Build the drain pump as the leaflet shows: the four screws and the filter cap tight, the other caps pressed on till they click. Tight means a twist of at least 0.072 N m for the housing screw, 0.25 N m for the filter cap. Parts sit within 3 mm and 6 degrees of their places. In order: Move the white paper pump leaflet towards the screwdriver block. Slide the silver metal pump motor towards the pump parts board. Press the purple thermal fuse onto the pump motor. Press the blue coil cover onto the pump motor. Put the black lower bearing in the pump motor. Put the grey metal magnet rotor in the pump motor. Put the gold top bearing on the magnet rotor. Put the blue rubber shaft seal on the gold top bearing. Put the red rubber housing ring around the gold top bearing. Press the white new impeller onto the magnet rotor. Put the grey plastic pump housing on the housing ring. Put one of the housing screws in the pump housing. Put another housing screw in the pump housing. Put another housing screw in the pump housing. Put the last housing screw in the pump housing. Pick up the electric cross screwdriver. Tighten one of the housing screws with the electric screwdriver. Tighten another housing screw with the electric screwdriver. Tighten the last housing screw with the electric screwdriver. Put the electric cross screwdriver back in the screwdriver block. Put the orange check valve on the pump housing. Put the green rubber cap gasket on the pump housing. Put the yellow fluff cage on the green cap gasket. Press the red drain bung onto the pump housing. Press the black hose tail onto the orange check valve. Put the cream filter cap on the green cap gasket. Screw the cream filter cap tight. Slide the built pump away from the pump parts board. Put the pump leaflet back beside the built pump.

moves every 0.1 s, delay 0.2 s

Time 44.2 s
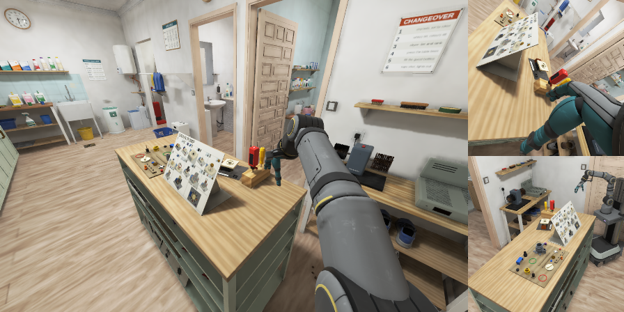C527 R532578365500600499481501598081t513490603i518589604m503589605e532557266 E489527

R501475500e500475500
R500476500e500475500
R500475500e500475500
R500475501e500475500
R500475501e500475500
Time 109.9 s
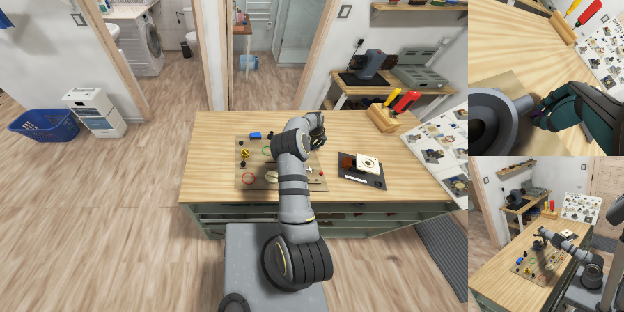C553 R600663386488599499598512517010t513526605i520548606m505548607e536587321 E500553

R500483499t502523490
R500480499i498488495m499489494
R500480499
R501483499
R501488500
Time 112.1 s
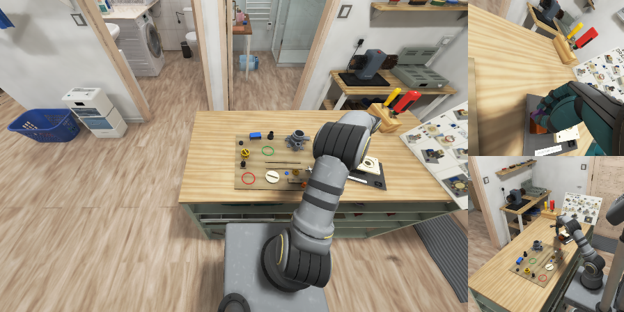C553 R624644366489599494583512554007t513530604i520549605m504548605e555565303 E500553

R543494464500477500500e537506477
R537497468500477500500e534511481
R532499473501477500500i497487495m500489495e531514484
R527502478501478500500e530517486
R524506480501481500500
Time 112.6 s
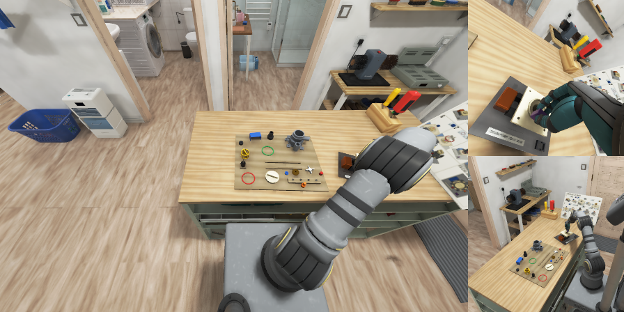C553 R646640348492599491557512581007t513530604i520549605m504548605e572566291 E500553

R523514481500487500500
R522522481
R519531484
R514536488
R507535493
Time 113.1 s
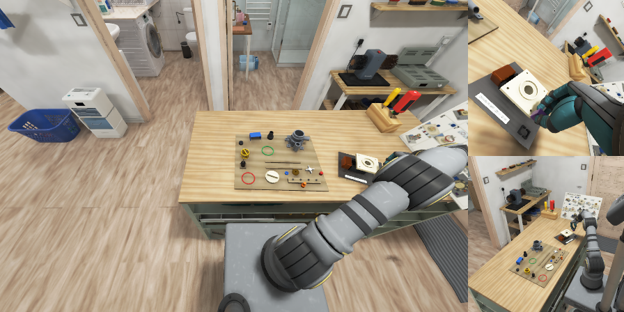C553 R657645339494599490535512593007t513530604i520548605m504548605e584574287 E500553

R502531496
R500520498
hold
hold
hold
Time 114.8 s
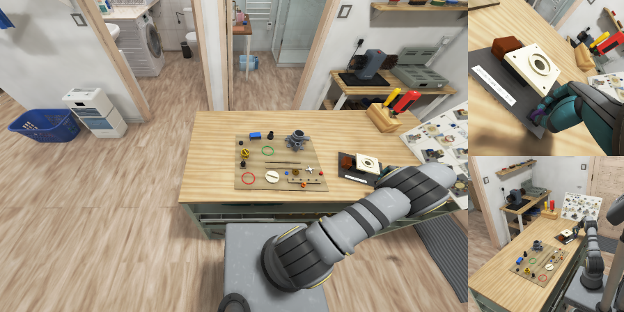C553 R661661336494599490535511593006t513530604i520548605m504548605e590582286 E500553

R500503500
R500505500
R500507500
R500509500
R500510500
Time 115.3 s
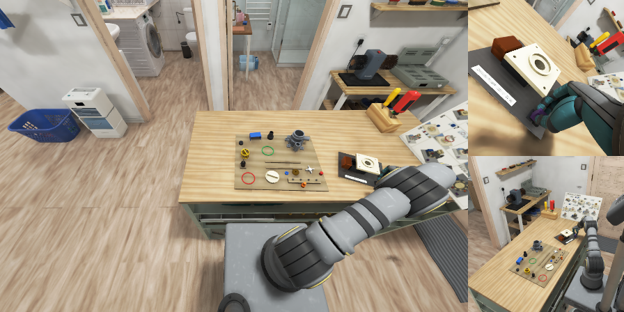C553 R661662336494599490535511593006t513530604i520549605m504549605e590582286 E500553

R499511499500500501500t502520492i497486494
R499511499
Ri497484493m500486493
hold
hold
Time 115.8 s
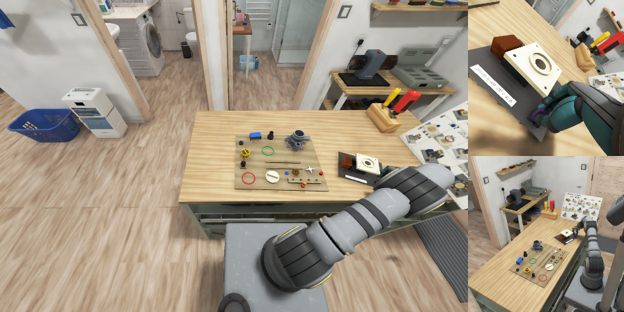C553 R662663336494599491535511593006t512531603i519550606m504550606e591583287 E500553

Rt502515494i499489495m500490495
Rt501505499i500496499m501497499
Rt500500499i500501500m500501500
Rt500499500i500502500m500502500
Rt500499500i499502500m499502500
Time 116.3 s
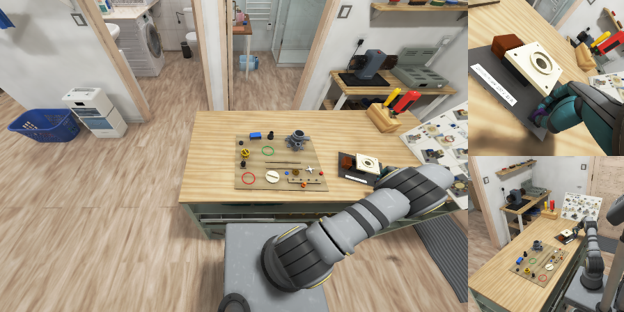C553 R661664336494599490535511593008t512529604i519550605m504550606e591583286 E500553

Rt500499500i499503500m500503500
Rt500497500i499505500m500505500
Rt500497500m500504500
Ri500502500
hold
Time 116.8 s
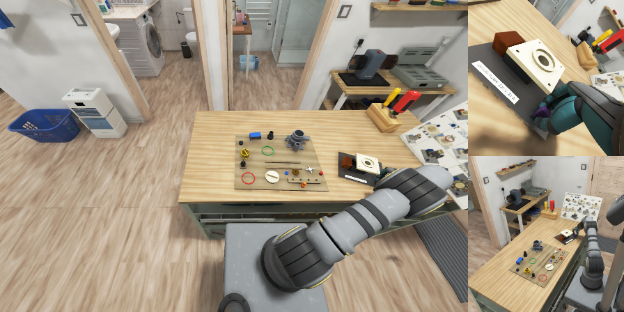C553 R661665336494599490535511593016t512526604i518555605m504555605e591584286 E500553

R500498500t501499500i501500500m501500500
R500493500
R501486500t501499501i501500500
R500478501i501500500
R499473501m501500500
R499479501
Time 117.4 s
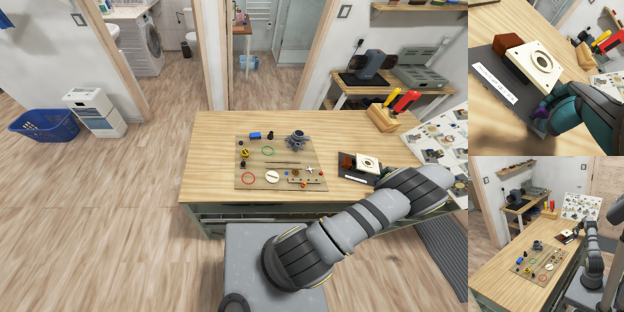C553 R661663336494599490535511593020t512524604i519556605m505556606e590583286 E500553

hold
Rt500499500
hold
hold
hold
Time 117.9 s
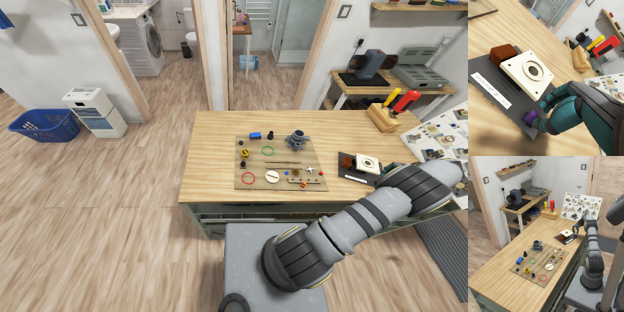C553 R661656336494599490535511593021t512523605i520556605m506556606e589580286 E500553

hold
R499500501
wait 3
R500504500503500498500t500499500i500501500m500501500
R500509499506500496500
R500512499507500496500i500501500
R500512499506500496500
R500512500
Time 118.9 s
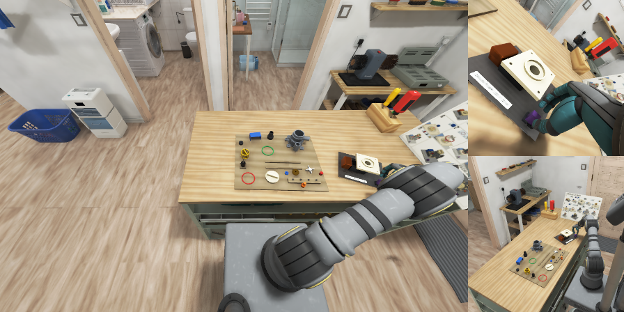C553 R661658336496600495535506593022t512522605i520556605m506557606e589579285 E500553

R499512500
R499509500
hold
hold
hold
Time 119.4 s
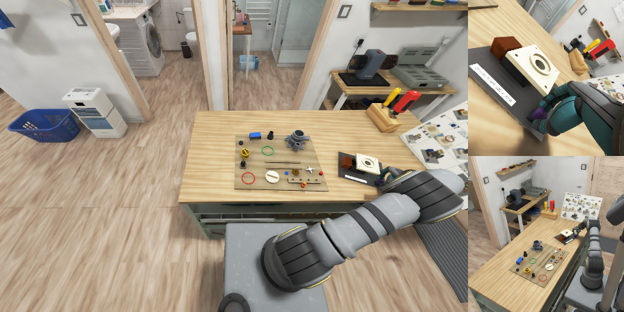C553 R661663336499600499535502593023t512522605i520557605m506557606e590580282 E500553

Rt500504500i500497500m500496500
Rt500506500i500495500m500494500
Ri500495500m500494500
Rt500505500i500494500m500494500
Rt500505500i500494500m500499500
R500500500t500505500i500499500m500500499
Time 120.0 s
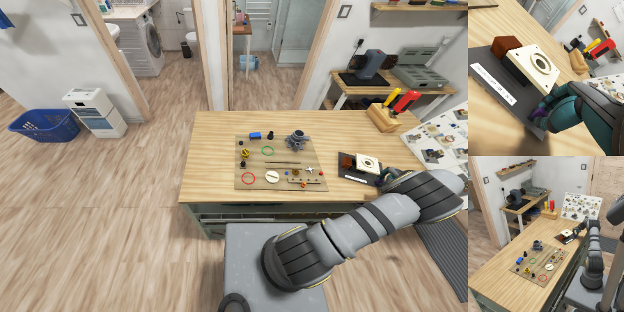C553 R661663336499600499535502593013t512527605i520552606m506552606e590580282 E500553

Rt501505498i499496498m500495498
Rt502513495i498492497m499490496
Rt502521490i498487495m499486494
Rt503523490i498487495
hold
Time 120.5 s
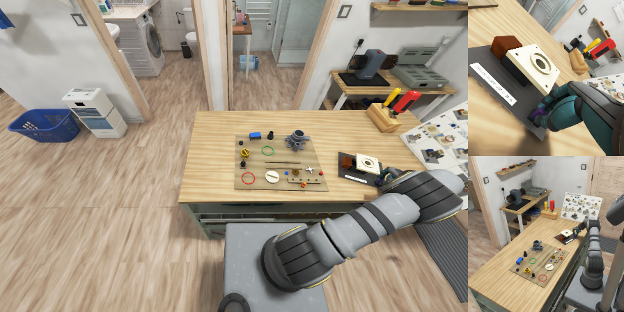C553 R661663336499600499535502593008t513530604i520550605m506550605e591580282 E500553

hold
R499499499
hold
hold
R499498499
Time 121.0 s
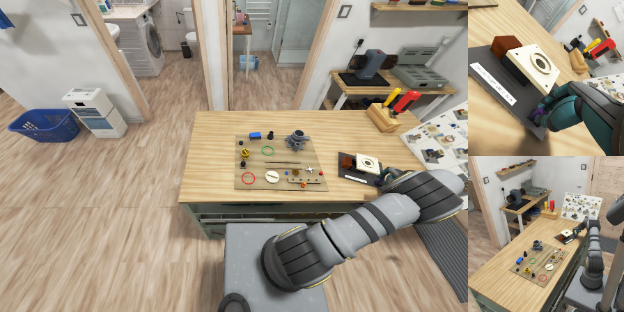C553 R661663336499600499536502593007t513530604i520549605m506549605e590580282 E500553

R499497499
R499496499
hold
hold
R500497499
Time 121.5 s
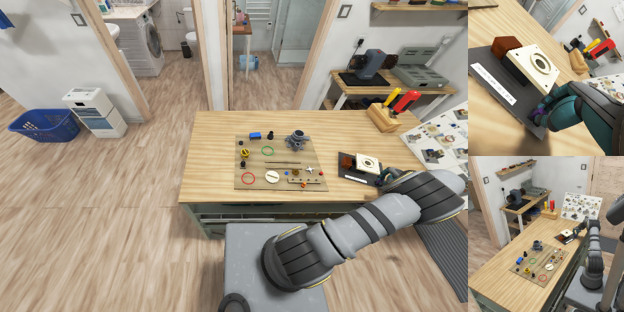C553 R661663335499600499536502593007t513530604i520549605m506549605e590579282 E500553

hold
hold
hold
R499498499503500499500
R499499498505500498500
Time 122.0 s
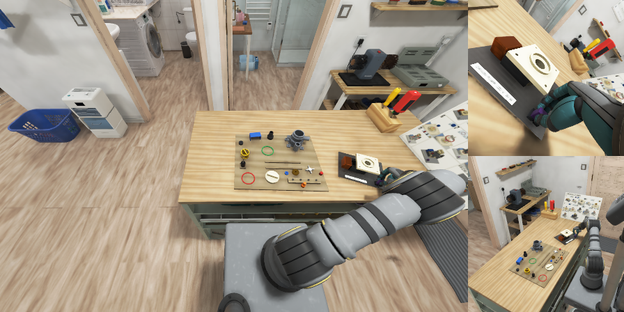C553 R661662335499600499536502593007t513530604i520549605m506549605e590579282 E500553

R499499498505500498500
R499500498
R500501499
R500503499
R499504499
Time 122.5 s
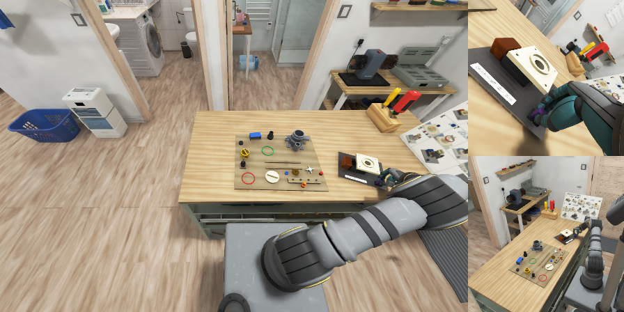C553 R661663335501600504536496593007t513530604i520549605m506549605e591579279 E500553

R499506498
R499507499
R499507499
hold
hold
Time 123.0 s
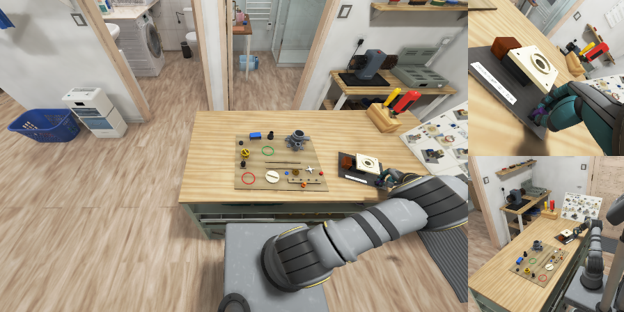C553 R661663335501600504536495593006t513530604i520549605m506549605e591579279 E500553

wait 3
R499503499t501517493i498491497m498491497
R499501499t500513495i499493498m499493498
R500500500t500509496i499495498m499495498
Rt500507498i499496499
R500500501t500505499i499496499m499496499
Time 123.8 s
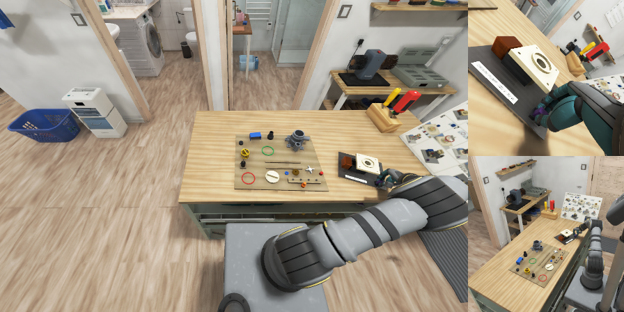C553 R661664335501600504536496593007t513530604i520550606m506550606e591579279 E500553

R500499500t500505499i500497499m500497499
Rt500504498
Rt500504499i500498499m500498499
hold
Rt500503499
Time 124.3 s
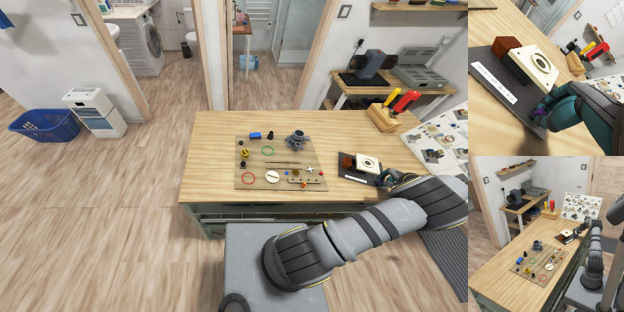C553 R661664335501600504536496593009t513529604i520550605m506550606e591579279 E500553

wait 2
Ri500498500
R500498500
R500497500
R500496500
R500496500i499498499
R500496500
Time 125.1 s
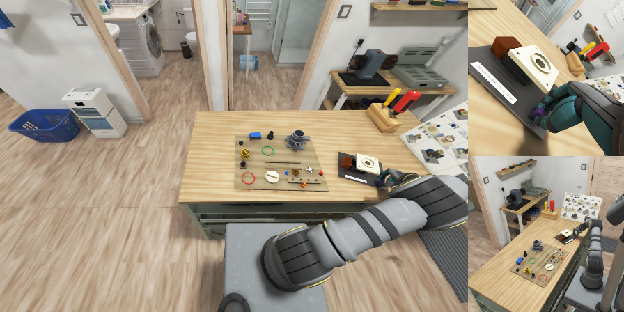C553 R661663335501600504535496593009t513528604i521550606m505550606e591579279 E500553

hold
Rt500503500
hold
hold
hold
Rt500502500i500499500m500498500
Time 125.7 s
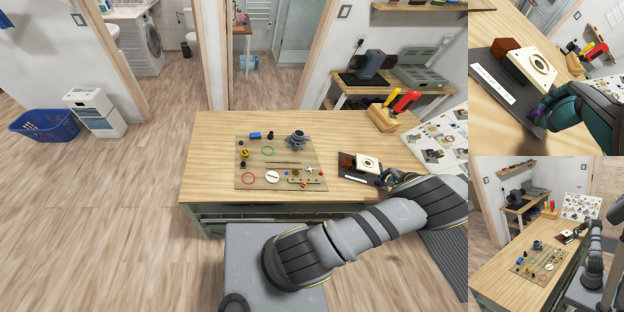C553 R661662335501600504535496593010t513528605i520550605m505550606e591579279 E500553

Rt500501500m500499500
Rt500499500i500501500m500501500
Rt500499500i500501500
Rt500498500i500502500m500502500
Rt500497500i500503500m500503500
Rt500495500i500505500m500505500
Rt500497499i500503499m500504499
Ri500502500m500502499
hold
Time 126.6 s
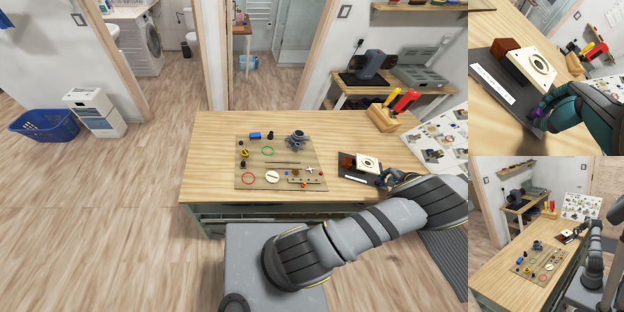C553 R661662335501600504535496593017t512524605i520554606m506554606e591579279 E500553

R500499500
R499494500
R499489501
R499483501
R499480500
R500484500
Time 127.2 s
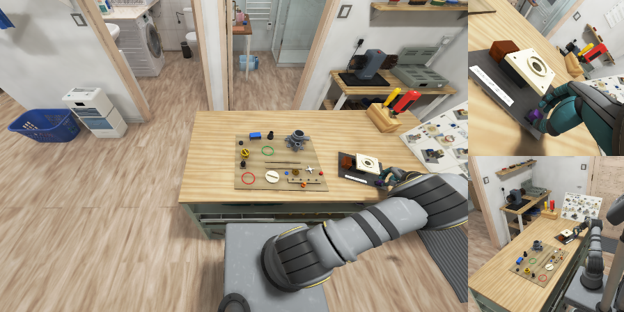C553 R661660335501600504535496593021t512523604i520556606m506556605e590578279 E500553

hold
hold
hold
R497486501t500497500i500502500m500503500
R493473503t500492500i500508500m500508500
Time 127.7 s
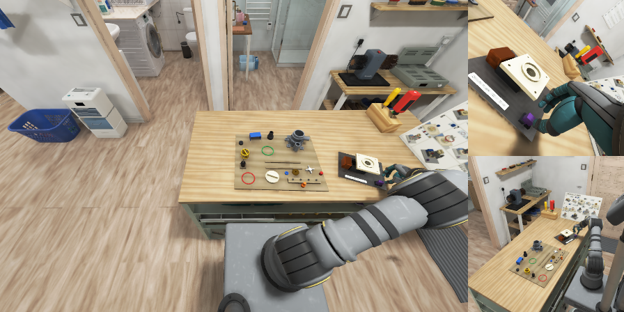C553 R661655335501600504536496593021t512523604i520556606m506556605e589575279 E500553

R482462510t500487500i500513500m500513500
R470461517500501500500t500483500i500516500m500516500
R462470521500506501500t500482500i500517500m500517500
R458481523501512502500t500486500i500513500m500513500
R453492525501516502500
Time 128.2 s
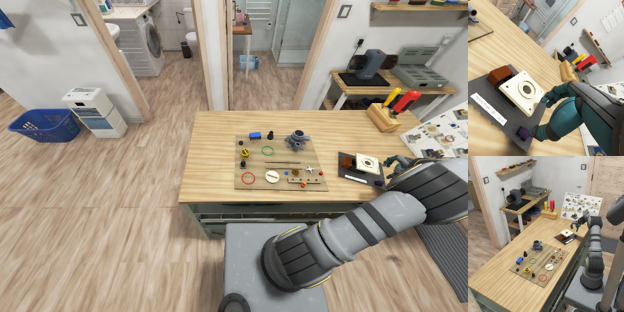C553 R656644338501600504536496593046t512511604i520569606m506569605e583568279 E500553

R447498528501518502500
R444500530501517502500
R443501531501516502500
R443501531501515502500
R442502531501514502500
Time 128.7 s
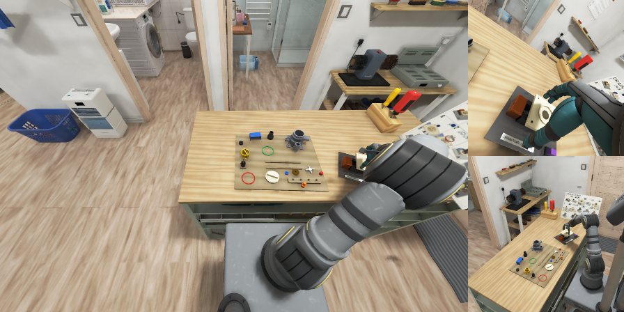C553 R632640350499600506558496581073t512496604i520582606m506582605e566557282 E500553

R440502531501514502500
R439502532501514502500e448501522
R439501533501515502500e444506523
R440500533501515502500
R440500533501515501500
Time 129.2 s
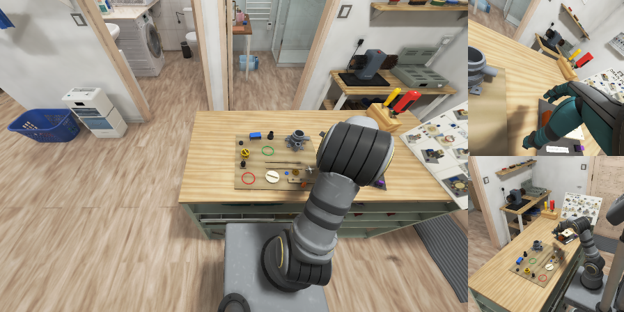C553 R606641363498600508575497567073t512496604i520582606m506582605e546554290 E500553

R440500532502515501500
R440500532502515501500
R441500532502515502500
R442502532501515502500
R442503532501514502500
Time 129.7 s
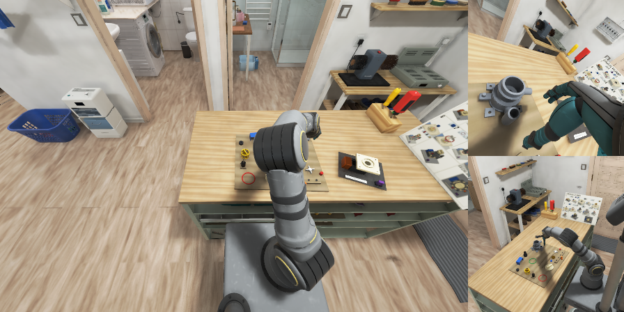C553 R582641376498599510587497549073t512496604i520582606m506582605e520562298 E500553

R442503531501514501500
R442502530501515502500
R445501529501517502500
R448502527501518503500
R455504523501516502500
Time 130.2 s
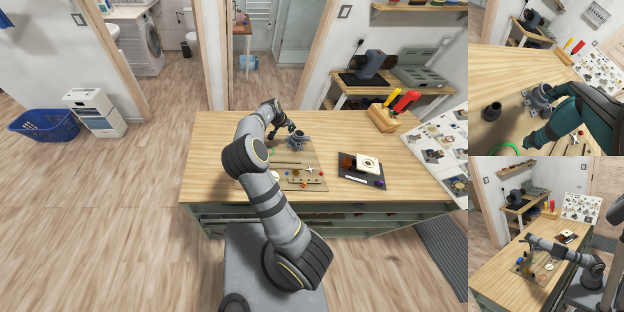C553 R553642391498599513597499526073t512496604i520582606m506582605e505576304 E500553

R461506519501513502500
R465511517501508501500
R469515517
R477521514
R485523509
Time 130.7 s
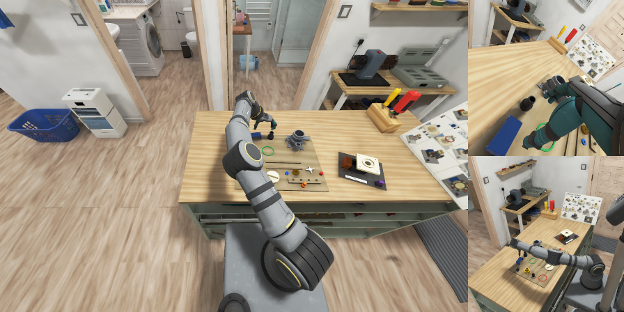C553 R534645401499599514600501505073t512496604i520582606m506582605e504590312 E500553

R492518504
hold
hold
hold
hold
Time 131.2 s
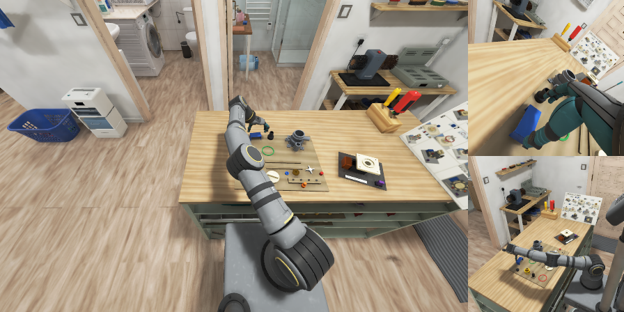C553 R528652404498599515600501505073t512496604i520582606m506582605e506598316 E500553

hold
R502499500
R502498500
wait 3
R500507501500498500500
R499515502500495500500
R498520502500494500500
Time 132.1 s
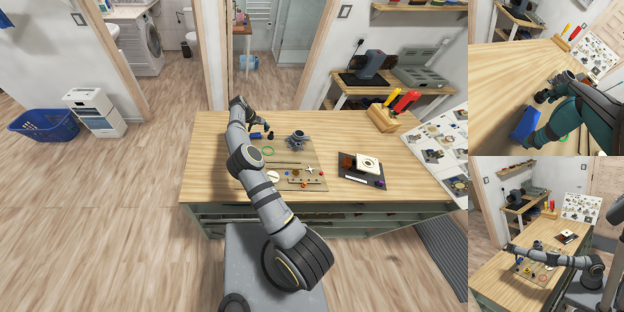C553 R528652404498599515600501505073t512496604i520582606m506582605e506598316 E500553

R498519502500495501500
R499517501
R500514501
R501509500
hold
